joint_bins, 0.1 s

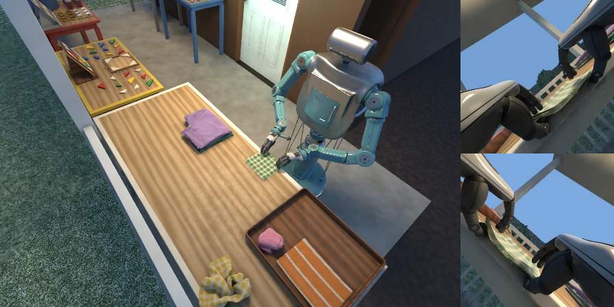R joints 13 25 -56 97 -72 -38 98, 477 -66 812, 69 19 -70, 67 18 72, 33, tips 15 21 125, 21 69 125, 4 69 125. L joints 24 30 -73 97 -66 -50 104, 473 66 810, 69 -19 -70, -67 18 -72, 30, tips 15 -24 124, 21 -68 126, 4 -69 126. Torso joints 329. Base. Camera 1276 557 1970, -41 -49 -77, -80 60 4

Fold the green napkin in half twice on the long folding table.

128 128 128 128 128 128 128 58 129 133 127 128 125 127 128 126 127 128 128 128 129 128 128 127 64 128 124 127 128 131 127 128 130 127 128 128 128 128
